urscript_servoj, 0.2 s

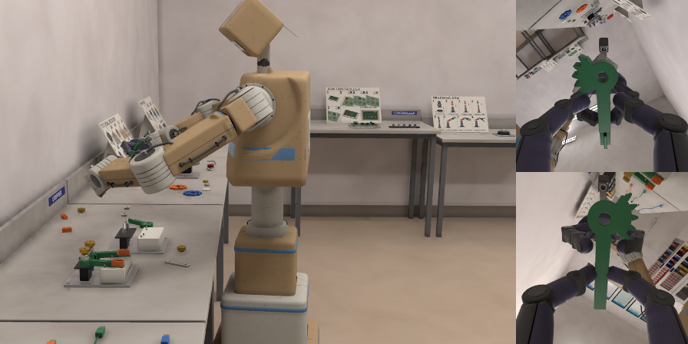R joints 69 38 -95 91 5 37 -52, 421 -3 261, 0 100 0, -87 0 -50, 7, tips 0 -13 145, 0 11 146. L joints 57 35 -72 83 -20 42 -67, 434 16 236, -1 -100 0, 87 -1 50, 24, tips 0 20 146, 0 -20 147. Torso joints 524. Base. Camera -158 1922 602, 10 -98 -20, -99 -10 1
servoj([1.2113, 0.6593, -1.6533, 1.5919, 0.0851, 0.6401, -0.9019]) # right
rq_move(240) # right
set_thumb([0.000, -0.013, 0.145]) # right
set_index([0.000, 0.011, 0.146]) # right
servoj([0.9898, 0.6076, -1.2616, 1.4429, -0.3469, 0.7385, -1.1758]) # left
rq_move(207) # left
set_thumb([0.000, 0.020, 0.146]) # left
set_index([0.000, -0.020, 0.147]) # left
set_torso([0.524])
set_base([0.000, 0.000, 0.0000])

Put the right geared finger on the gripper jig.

rq_move(255) # right
set_thumb([0.000, 0.008, 0.134]) # right
set_index([0.000, -0.019, 0.127]) # right
servoj([0.9897, 0.6076, -1.2605, 1.4462, -0.3462, 0.7325, -1.1742]) # left
rq_move(225) # left
set_thumb([0.000, 0.014, 0.146]) # left
set_index([0.000, -0.016, 0.146]) # left
set_base([0.000, 0.000, -0.0004])
